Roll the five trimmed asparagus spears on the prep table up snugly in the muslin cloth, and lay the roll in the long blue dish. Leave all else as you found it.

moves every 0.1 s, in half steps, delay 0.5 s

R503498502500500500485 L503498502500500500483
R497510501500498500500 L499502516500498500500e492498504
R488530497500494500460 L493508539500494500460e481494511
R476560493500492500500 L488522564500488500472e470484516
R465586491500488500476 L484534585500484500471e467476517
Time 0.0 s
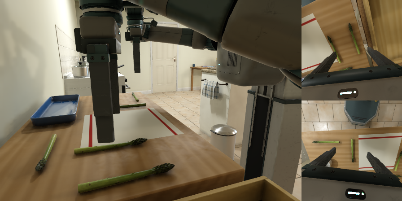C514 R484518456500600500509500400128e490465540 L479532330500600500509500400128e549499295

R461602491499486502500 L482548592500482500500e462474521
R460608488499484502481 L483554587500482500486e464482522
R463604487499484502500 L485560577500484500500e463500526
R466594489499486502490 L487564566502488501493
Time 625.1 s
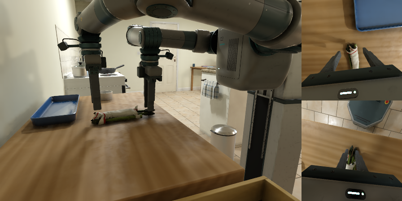C514 R497552423496599513534514407028e484474497 L450543405500600500466500594090e506468341

R525498509
R523498508
R523498508
R523498508
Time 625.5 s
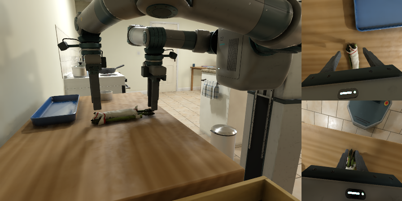C514 R501552424496599513533514407028e484474497 L450543405500600500466500594090e506468341

R523498508
R523498508
R523498508
R523498508
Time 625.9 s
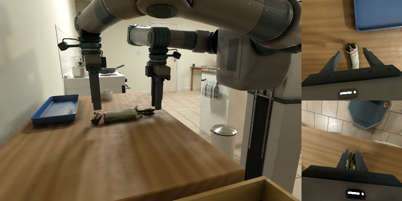C514 R504552426496599513534514407028e484474497 L450543405500600500466500594090e506468341

R522498510
R522498510
R522500510
R522500510
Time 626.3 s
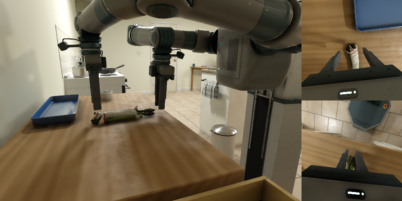C514 R508552427496599513534514407028e484474497 L450543405500600500466500594090e506468341

R522500510
R522498510
R523496508
R522496507
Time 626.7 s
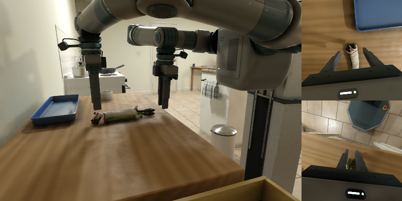C514 R512552428496599513534514407028e484474497 L450543405500600500466500594090e506468341

R522498507
R521498509
R521498509
R522498510
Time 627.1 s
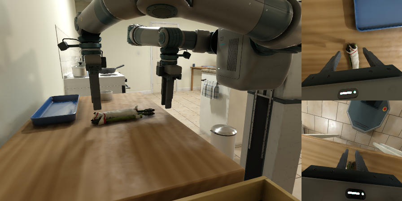C514 R515552430496599513534514407028e484474497 L450543405500600500466500594090e506468341

R522498510
R521498509
R514498507
hold
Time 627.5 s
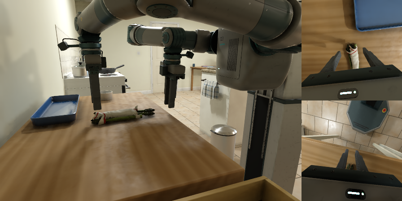C514 R518552431496599513534514407028e484473497 L450543405500600500466500594090e506468341

hold
hold
hold
R489502495502502501508e499496502
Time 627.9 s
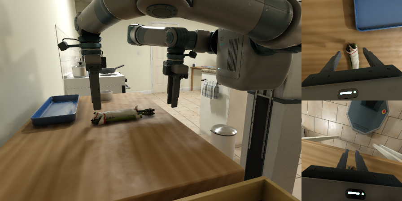C514 R521552432496599513534514407028e484473496 L450543405500600500466500594090e506468341

R476504489503502499516
R467508485504502501500
R463508483503502502508
R462508484503502502500
R462506484
R461508486503500502500
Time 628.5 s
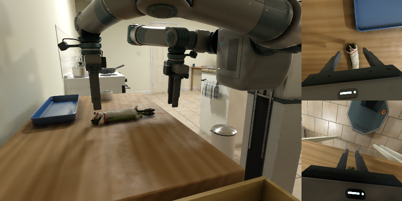C514 R521552432496599514533514407036e484473496 L450543405500600500466500594090e506468341

R463508487503500502500
R463508487503500502500
R463506487503500502503
R465506488503500502500
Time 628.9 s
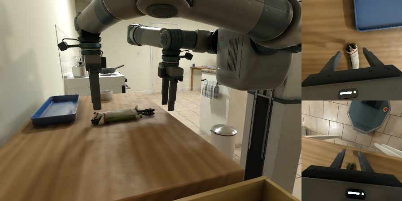C514 R515553429496599516532516407052e485473495 L450543405500600500466500594090e506468341

R468504491503500502494
R471504493
R473504494
R477502494
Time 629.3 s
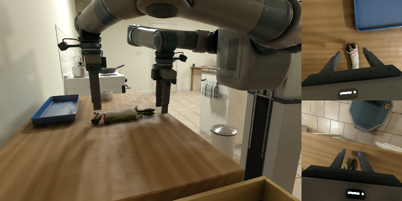C514 R509555427495598518532519407052e485475493 L450543405500600500466500594090e506468341

R479500496
R482500495
R483500496
hold
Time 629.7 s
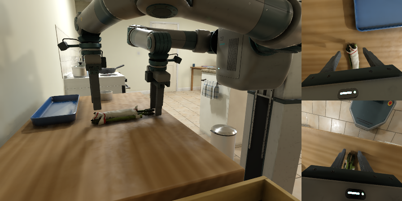C514 R503556424495598520532521407049e485475491 L450543405500600500466500594090e506468341

R496498499
hold
hold
R498498499500500500497
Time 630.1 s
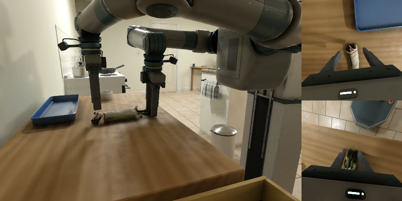C514 R499556423495598520531521407049e485476491 L450543405500600500466500594090e506468341

R496498499
R496498499500500500497
hold
R502498501500500500497
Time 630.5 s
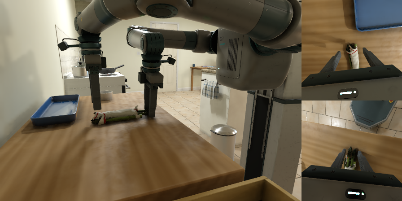C514 R497557423495598520531521407049e485476491 L450543405500600500466500594090e506468341

hold
R502498501500500500497
hold
R501498503499500502497
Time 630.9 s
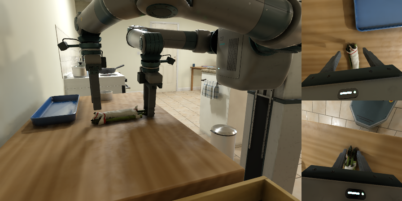C514 R496557422495598520531521407043e485476491 L450543405500600500466500594090e506468341

hold
hold
hold
hold
